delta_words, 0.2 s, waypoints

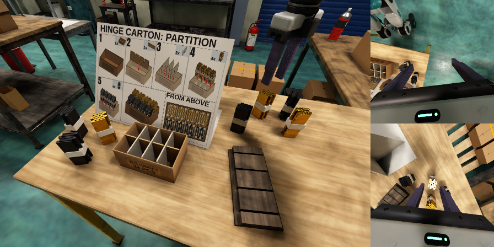R 262 260 453, 0 100 0, 84 0 54, 53. L -477 159 200, 0 100 0, -100 0 -5, 128. Base. Head -3 45. Camera 415, 0 71 71, 100 0 0

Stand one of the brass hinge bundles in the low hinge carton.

R right 1 down 12 away 2 tipaway 0 L left 1 B500500500 E501500
